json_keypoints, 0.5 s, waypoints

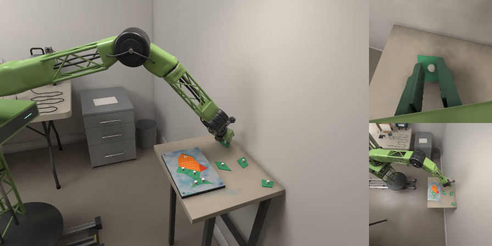R 1144 250 15, 36 52 -78, 82 -57 0, 22. Base. Camera 932 -793 695, -1 87 -49, 100 5 6
{"arm": {"points": [1100.8, 188.5, 108.6, 1126.3, 262.6, 15.3, 1161.1, 238.3, 15.1]}, "base": [0.0, 0.0, 0.000]}

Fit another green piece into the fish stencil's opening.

{"arm": {"points": [1103.6, 192.9, 102.1, 1129.4, 267.1, 8.9, 1164.2, 242.7, 8.8]}, "base": [-0.1, 0.0, 0.000]}
